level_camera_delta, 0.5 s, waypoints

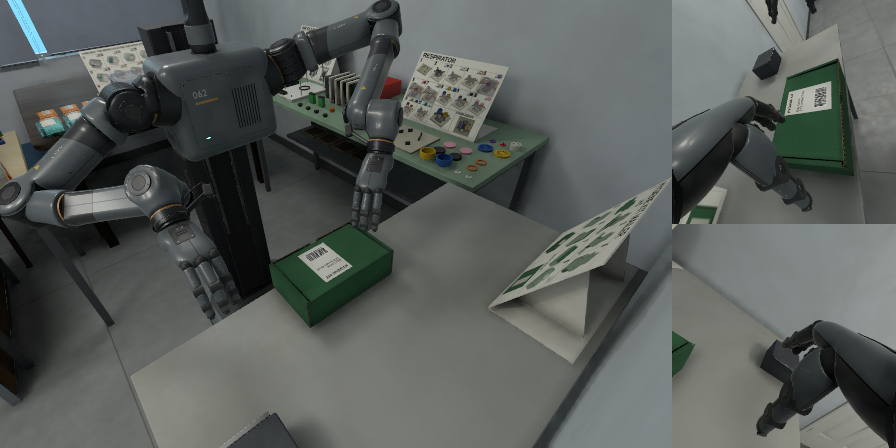R -229 475 419, 22 94 -27, 58 -34 -74, 96, tips 16 -13 122, 29 103 124, 6 107 125, -18 107 121. L 55 505 690, 0 100 1, 31 -1 95, 96, tips 17 13 122, 29 -106 123, 6 -107 125, -18 -107 121. Base. Camera 1458, -2 62 78, 100 4 0

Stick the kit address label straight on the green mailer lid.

R501500501499500500500t500500500i500502500m500500500r500500500 L585485542493457501499t500499500i500500500m500501500r500500500 B500500500
